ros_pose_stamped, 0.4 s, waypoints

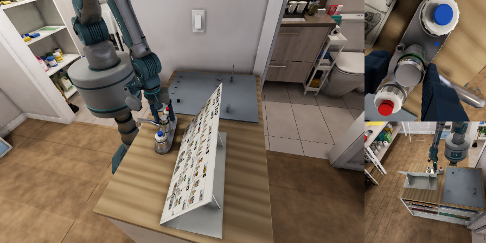R 422 -266 99, -1 0 -100, -94 -34 1, 48. Base. Camera 694 -761 615, -23 68 -70, 97 24 -8
pose: {position: {x: 0.4220, y: -0.2664, z: 0.0988}, orientation: {x: 0.819, y: -0.574, z: -0.003, w: 0.001}}
gripper: {position: 0.0478}
base: {forward: 0.0000, left: 0.0000, turn_left: 0.000}

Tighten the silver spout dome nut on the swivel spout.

pose: {position: {x: 0.4242, y: -0.2652, z: 0.0991}, orientation: {x: 0.818, y: -0.575, z: -0.003, w: 0.001}}
gripper: {position: 0.0288}
base: {forward: 0.0000, left: 0.0001, turn_left: 0.000}
